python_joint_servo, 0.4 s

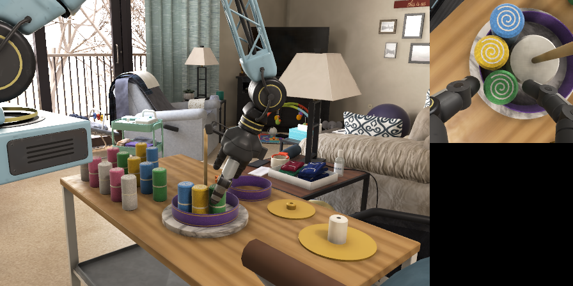R joints 19 43 -6 117 25 44 -78, 526 -138 110, -21 34 -92, 85 53 0, 58, tips 0 -42 176, 30 125 157, 0 39 178, -30 124 157. Torso joints 553. Camera -226 -736 473, 75 61 -24, 64 -77 1
arm.servo_j([0.337, 0.752, -0.098, 2.034, 0.441, 0.759, -1.357])
arm.gripper.move(0.058)
arm.move_thumb(0.000, -0.042, 0.176)
arm.move_index(0.030, 0.125, 0.157)
arm.move_middle(0.000, 0.039, 0.178)
arm.move_ring(-0.030, 0.124, 0.157)
torso.move(0.553)

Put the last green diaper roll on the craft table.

arm.gripper.move(0.047)
arm.move_thumb(0.000, -0.037, 0.176)
arm.move_index(0.030, 0.124, 0.158)
arm.move_middle(0.000, 0.033, 0.178)
arm.move_ring(-0.030, 0.124, 0.158)
